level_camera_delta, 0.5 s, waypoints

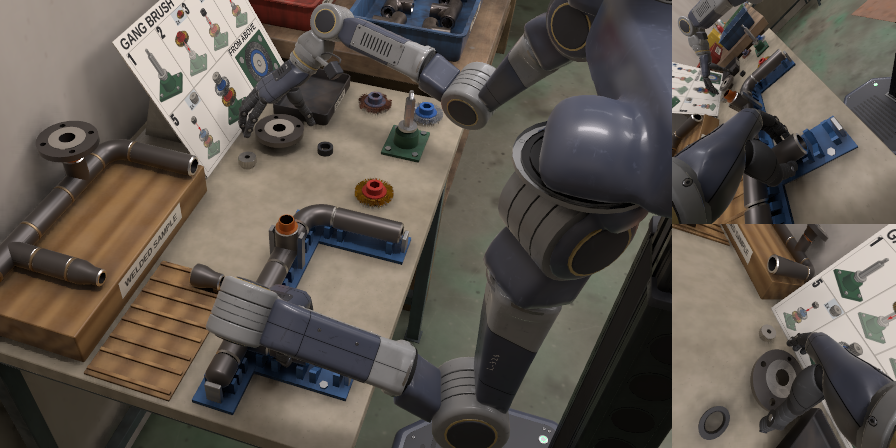R -96 844 1155, 0 100 0, -96 0 -29, 96, tips 15 -19 119, 21 114 120, 4 114 121, -13 115 117, -28 111 98. L -45 836 611, 0 100 0, -30 0 -95, 32, tips 15 -23 124, 24 -71 125, 6 -71 125, -10 -43 56, -22 -42 51. Base. Camera 880, 2 69 72, 100 -2 0

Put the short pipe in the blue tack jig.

R500504500500501500500t500509502i500493502m500496501r500498501l500499501 L500500500500500500485t503476493i498513496m500511496r500500500l501501501 B500500500
